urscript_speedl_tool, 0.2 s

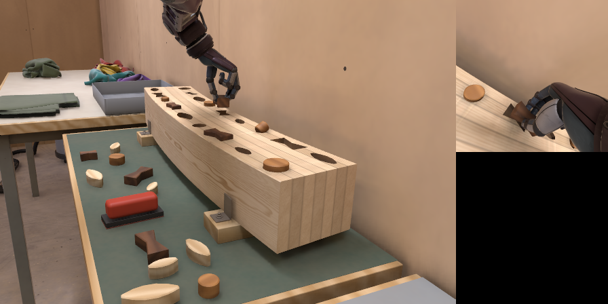R -12 179 979, 0 100 -1, 98 1 20, 11, tips 12 27 104, 20 50 105, 5 50 105, -9 36 47, -18 35 43. Base. Camera 1126, 0 31 95, 100 -1 0

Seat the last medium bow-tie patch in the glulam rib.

speedl(in_tool([0.030, 0.019, 0.045, 0.00, 0.00, 0.00]), a=5)
rq_move(255)
set_thumb([0.000, 0.000, 0.000])
set_index([0.000, 0.000, 0.000])
set_middle([0.000, 0.000, 0.000])
set_ring([0.000, 0.000, 0.000])
set_little([0.000, 0.000, 0.000])
set_base([0.000, 0.000, 0.00])
